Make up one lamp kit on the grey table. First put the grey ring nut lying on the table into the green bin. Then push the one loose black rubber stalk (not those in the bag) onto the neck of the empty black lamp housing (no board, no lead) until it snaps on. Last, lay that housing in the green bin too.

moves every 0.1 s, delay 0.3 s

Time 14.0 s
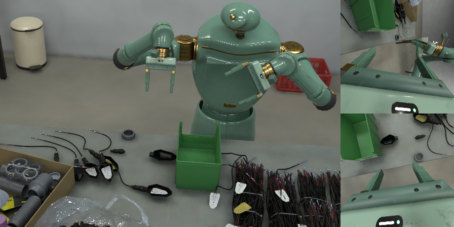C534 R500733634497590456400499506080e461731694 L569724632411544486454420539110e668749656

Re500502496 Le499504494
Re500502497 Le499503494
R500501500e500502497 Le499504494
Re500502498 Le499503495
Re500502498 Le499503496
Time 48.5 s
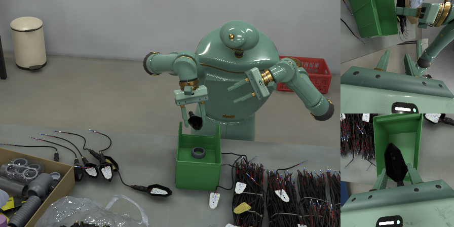C534 R535741589515595471402510481051e501720665 L568728625411544486454420539040e665755649

R502528487
R499519492500500501500
R499508497
R500501500
hold
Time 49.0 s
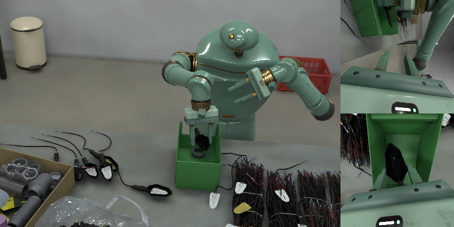C534 R539755581506597476402501479051e514726659 L568728625411544486454420539040e665754649

hold
R500505498499500500500
R499512494
R499521490498499499500
R499527487497499499500
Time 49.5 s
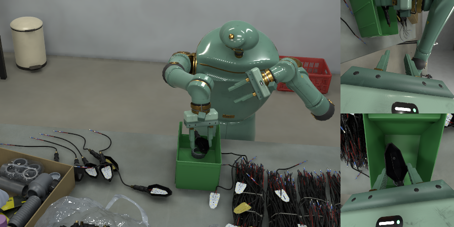C534 R539756581506597476402501479051e513726659 L568728625411544486454420539040e665754649

R499530486
R499528487
R500525489499500500500
R499521491
R500515495
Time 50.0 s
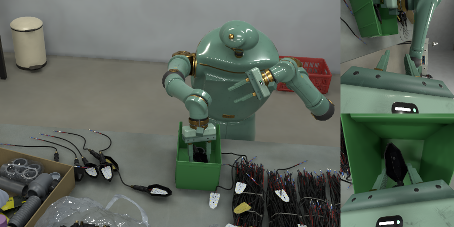C534 R538771574507596474402502478051e515735656 L568728625411544486454420539040e665754649

R500510499
R500505500
R500503500500500500517
hold
hold
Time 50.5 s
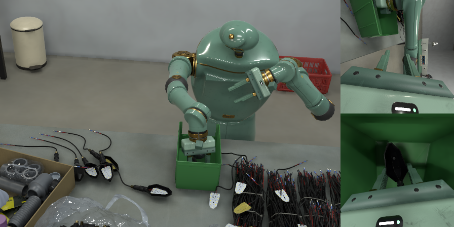C534 R538779571507596473402501479051e517739655 L568728625411544486454420539040e665754649

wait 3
R500491503
R500480505
R501467509e496480505
R502458513e495475507
R501455518e489476509
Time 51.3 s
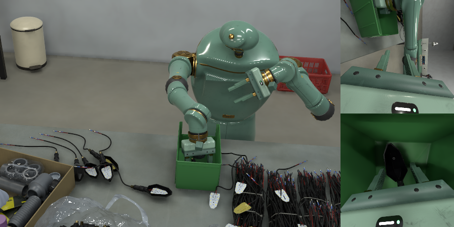C534 R538777572507596473402501478068e517737655 L568728625411544486454420539040e665754649

R501456523500500500500
R501459527
R502461531
R502463533
R502464532
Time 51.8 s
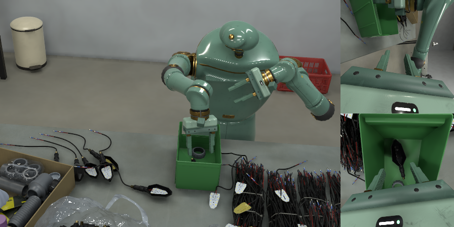C534 R539756580507596472402501479068e509725660 L568728625411544486454420539040e665755648

R502471526
R502481518
R502491509
hold
R500498502
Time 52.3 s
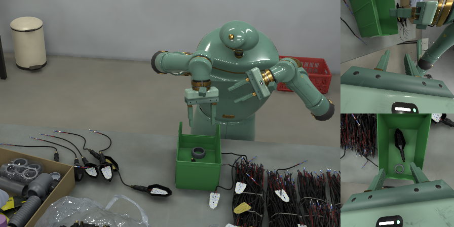C534 R539738595507596472402501479068e501716667 L568728625411544486454420539040e665755648

hold
R500499501
hold
hold
hold
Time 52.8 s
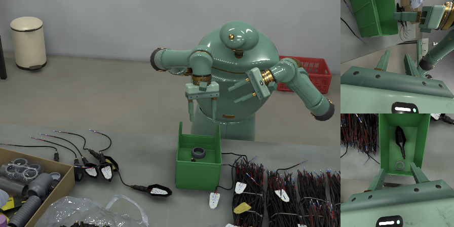C534 R540737597507596473402501479068e501715667 L568728625411544486454420539040e665754648

hold
hold
hold
hold
hold
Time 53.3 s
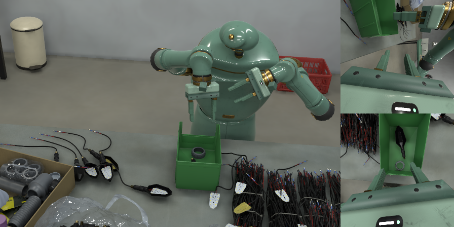C534 R540737596507596473402501479068e501715667 L568728625411544486454420539040e665755648

hold
hold
hold
hold
hold
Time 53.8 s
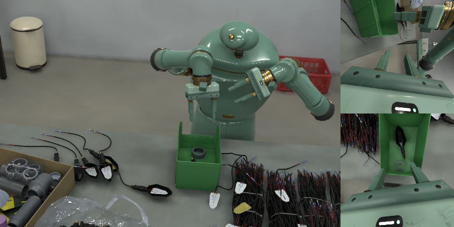C534 R540737596507596473402501479068e501715667 L568728625411544486454420539040e665755648

done
